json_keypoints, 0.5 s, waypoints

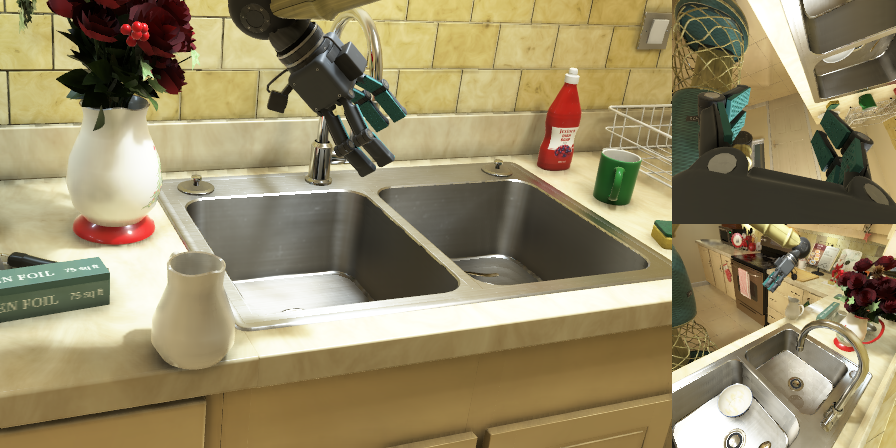R 723 -225 1190, -61 -35 -71, 18 -93 31, 89. Camera 400 843 1549, 30 -87 -40, -92 -37 10
{"arm": {"points": [796.6, -182.3, 1274.3, 713.1, -173.8, 1172.6, 732.9, -275.9, 1206.6]}}

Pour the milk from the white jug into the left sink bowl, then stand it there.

{"arm": {"points": [852.0, -158.1, 1262.6, 796.7, -123.1, 1150.0, 780.5, -220.3, 1173.3]}}
